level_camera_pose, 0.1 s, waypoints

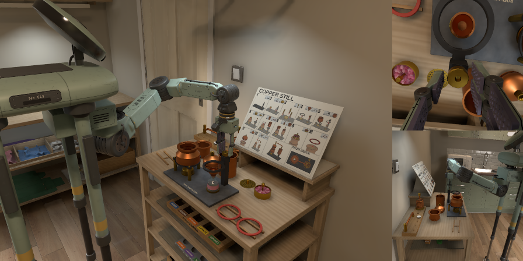R 123 532 1084, 1 100 2, -71 -1 70, 38. Base. Camera 715, 0 38 93, 100 0 0
R531633521501600502429499570038 B500500500

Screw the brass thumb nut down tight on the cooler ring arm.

R531633521501600501404500528018
